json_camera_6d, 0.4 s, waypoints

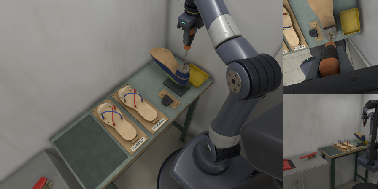R 188 -222 780, 6 55 83, 72 -60 35, 29. Base. Camera 884, -7 -55 -83
{"arm": {"position": [0.188, -0.222, 0.780], "rotation": [-0.694, -0.576, 0.432, 0.718, -0.602, 0.350], "gripper": 0.029}, "base": [0.000, 0.000, 0.000]}

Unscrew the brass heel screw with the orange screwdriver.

{"arm": {"position": [0.189, -0.220, 0.782], "rotation": [-0.694, -0.576, 0.433, 0.718, -0.602, 0.350], "gripper": 0.000}, "base": [0.000, 0.000, 0.000]}
